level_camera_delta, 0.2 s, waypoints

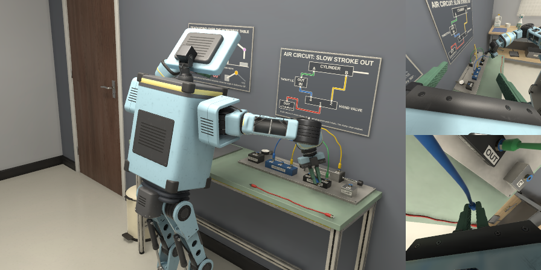R 539 731 1628, 29 92 -27, 96 -27 9, 12. L 65 314 2085, 87 32 -38, -47 26 -85, 110. Base. Camera 812, 1 31 95, 100 -2 0

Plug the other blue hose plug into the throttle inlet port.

R502477559549520485488 L500500500502500499500 B499500500
